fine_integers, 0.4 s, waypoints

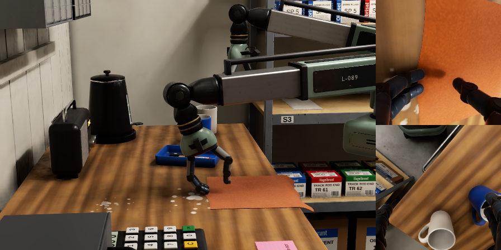R 618 125 1063, 0 0 -100, 0 100 0, 126, tips 0 -75 146, 12 74 147, -12 74 147. L 335 596 907, -27 -26 -93, -66 -66 37, 39, tips 0 29 146, 12 -27 147, -12 -28 146. Camera -524 1639 1365, 66 -72 -22, -74 -67 -1
61769,12529,106324,1,31409,-20,12610,0,-7487,14559,1151,7361,14675,-1152,7361,14675,33483,59563,90671,25690,-10644,-2122,3949,0,2903,14598,1152,-2684,14682,-1152,-2827,14639

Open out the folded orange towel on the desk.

61780,12543,106313,0,31414,-15,12610,0,-7487,14560,1151,7360,14675,-1151,7360,14675,38560,64530,90411,25714,-10662,-2109,4442,0,2921,14623,1151,-3316,14818,-1151,-3305,14818
